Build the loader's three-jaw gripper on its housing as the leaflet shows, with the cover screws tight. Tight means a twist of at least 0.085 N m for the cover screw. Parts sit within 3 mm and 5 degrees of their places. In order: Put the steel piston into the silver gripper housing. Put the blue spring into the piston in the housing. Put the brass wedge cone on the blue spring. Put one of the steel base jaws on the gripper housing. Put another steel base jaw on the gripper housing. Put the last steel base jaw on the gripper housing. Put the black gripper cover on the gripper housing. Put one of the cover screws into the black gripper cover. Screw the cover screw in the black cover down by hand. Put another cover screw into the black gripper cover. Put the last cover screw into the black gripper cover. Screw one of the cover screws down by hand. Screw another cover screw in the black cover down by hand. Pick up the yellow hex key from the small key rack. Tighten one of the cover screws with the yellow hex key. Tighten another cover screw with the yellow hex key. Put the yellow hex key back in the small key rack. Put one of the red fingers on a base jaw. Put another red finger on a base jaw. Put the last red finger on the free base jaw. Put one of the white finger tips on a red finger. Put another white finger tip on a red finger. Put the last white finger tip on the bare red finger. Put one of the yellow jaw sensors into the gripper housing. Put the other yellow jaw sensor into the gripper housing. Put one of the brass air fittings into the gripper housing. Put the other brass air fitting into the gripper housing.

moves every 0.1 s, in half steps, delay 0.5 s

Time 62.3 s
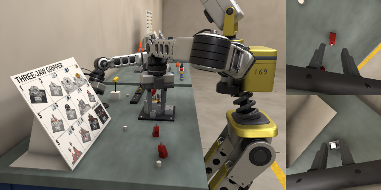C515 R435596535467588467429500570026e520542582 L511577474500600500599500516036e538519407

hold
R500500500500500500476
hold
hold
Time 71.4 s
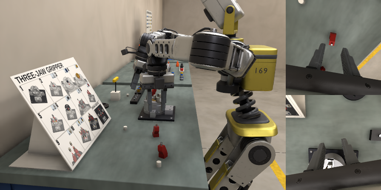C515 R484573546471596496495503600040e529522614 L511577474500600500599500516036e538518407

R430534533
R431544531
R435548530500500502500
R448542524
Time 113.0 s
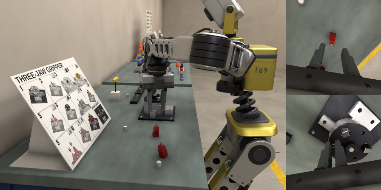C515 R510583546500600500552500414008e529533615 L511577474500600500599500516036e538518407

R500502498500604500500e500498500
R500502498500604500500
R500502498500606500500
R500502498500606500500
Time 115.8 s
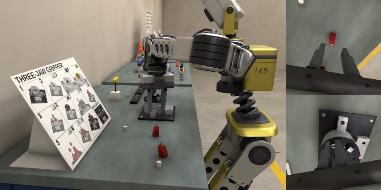C515 R510583546500600500598500517008e529529615 L511576474500600500599500516036e538518407

R498500500500498500508
hold
R502500500500500500500
hold
hold
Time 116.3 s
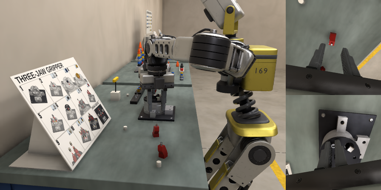C515 R510583546500600500599500517017e529529615 L511576474500600500599500516036e538518407

hold
hold
R500500500500478500500e500494500
R500500500500452500500
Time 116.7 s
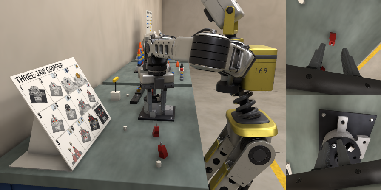C515 R510583546500600500599500517016e529529615 L511577474500600500599500516036e538518407

R500500500500426500500
R500500500500406500500
R500500500500398500500
R500500500500396500500
R500500500500394500500
R500500500500394500500
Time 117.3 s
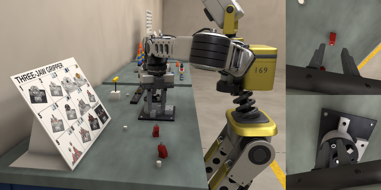C515 R510583546500600500594500533016e529529615 L511576474500600500599500516036e538518407

R500500500500396500500
R500500500500396500500
R500500500500396500500
R500500500500394500500
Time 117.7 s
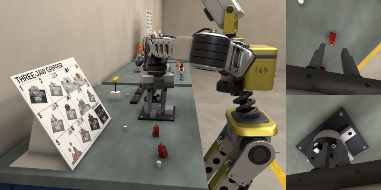C515 R510583546500600500548500588016e529530615 L511577474500600500599500516036e538518407

R500500498498394500500
R500500498498396500500
R500500500500396500500
R500500502500396500500
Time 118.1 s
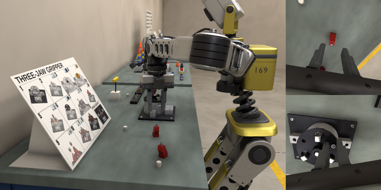C515 R510583546500600500471500596016e529531615 L511577474500600500599500516036e538518407

R500500500500396500500e502494502
R500500500500394500500
R500500500500394500500
R500500500500396500500
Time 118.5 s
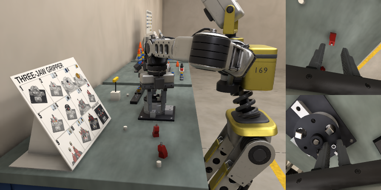C515 R510583546500600500412500547016e529532615 L511577474500600500599500516036e538518407

R500500500500396500500
R500500500500394500500
R500500500500394500500
R500500500500396500500
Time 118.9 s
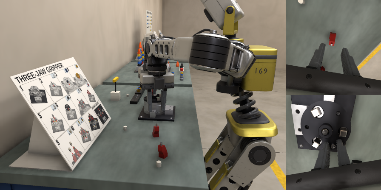C515 R510583546500600500408500462016e529531615 L511577474500600500599500516036e538519407

R500500500500396500500
R500500500500396500500
R500500500500396500500
R498500500500398500500
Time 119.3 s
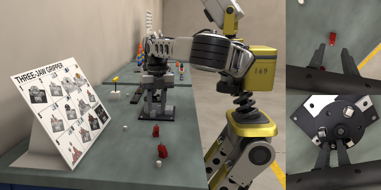C515 R510583546500600500462500408016e529532615 L511577474500600500599500516036e538519407

R498500500500416500500
R500500500500440500500
R500500500500468500500
Re500492500
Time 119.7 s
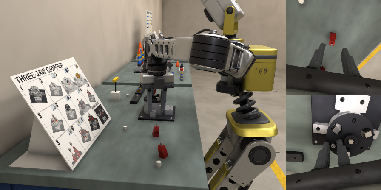C515 R510583546500600500528500404016e529533615 L511577474500600500599500516036e538519407

hold
hold
R500500500500500500484
R500500500
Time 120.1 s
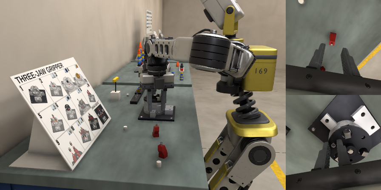C515 R510583546500600500581500441016e529533615 L511577474500600500599500516036e538519407

hold
hold
hold
hold
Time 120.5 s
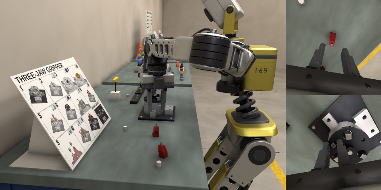C515 R510583546500600500582500442016e529532615 L511577474500600500599500516036e538518407

hold
R498502500
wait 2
R498502502500522500500
R498502502500546500500
R498502502500574500500
R500502502500596500500
R500502500500604500500
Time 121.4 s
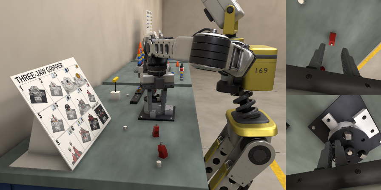C515 R510583546500600500582500442009e529532615 L512576474500600500599500516036e538518407

R500502500502606500500
R500502500500604500500
R500502500500604500500
R500502498500606500500e498494500
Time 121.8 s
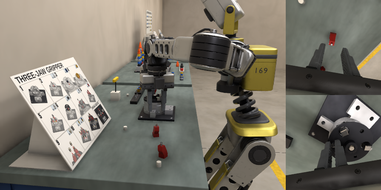C515 R510583546500600500552500415009e529533615 L511577474500600500599500516036e538518407

R500502498500606500500
R500502498500604500500
R498502498500604500500
R499502496500604500500
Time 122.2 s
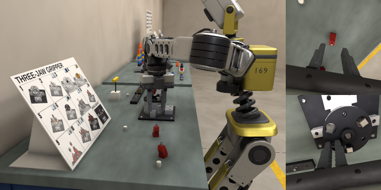C515 R510583546500600500467500406009e529533615 L511577474500600500599500516036e538518407

R499502496500606502500
R499502496500606502500
R499502496498604502500e502496500
R499502496498604502500e502494502
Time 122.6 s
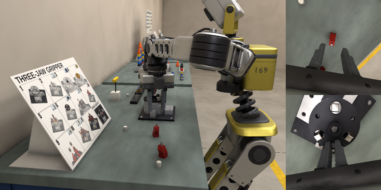C515 R510583546500600500415500448008e529532615 L511577474500600500599500516036e538518407

R499502496498606500500e500496500
R496502497500606500500
R496502497500604502500
R496502497500604502500
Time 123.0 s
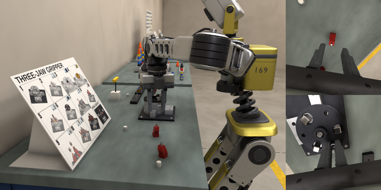C515 R510583546500600500406500533008e529531615 L512577474500600500599500516036e538518407

R496502497500606502500
R496502499500606500500
R496502499500604500500
R496502499500606502500
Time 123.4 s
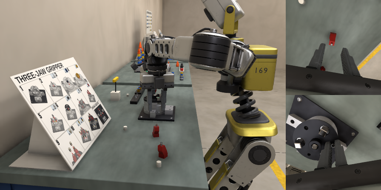C515 R510583546500600500457500590008e529531615 L512576474500600500599500516036e538518407

R498502500500606502500e500492498
R498502500500606500500e500492500
R498502500500602500500e500494500
R498502500500584500500
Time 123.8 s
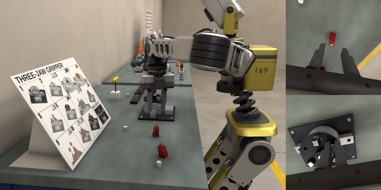C515 R510583546501600500523500597008e529531615 L512577474500600500599500516036e538518407

R498502502500560500500
R498502502500532500500
hold
hold
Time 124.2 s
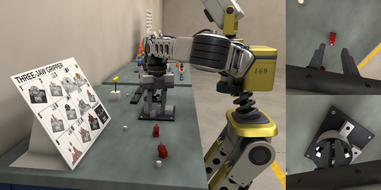C515 R510583546500600500585500552008e529530615 L511576474500600500599500516036e538519407

R500502502500500500515
R500502502500500500508
R500502500
hold
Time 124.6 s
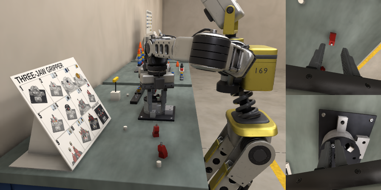C515 R510583546500600500599500517008e529529615 L512577474500600500599500516036e538518407

hold
hold
hold
hold
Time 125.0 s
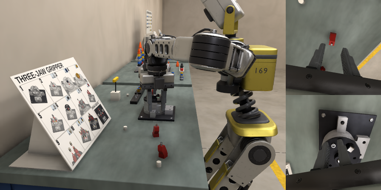C515 R510583546500600500599500517016e529529616 L511577474500600500599500516036e538518407

R500490500500490500500 L500500498
R498480500500482500504 L501500496
R498466500500474500500 L501498494
R500460500500466500500 L502498492
R496464507500462500500 L502500492
R493472515500462500500 L501500494
R493484517500462500500 L501500494
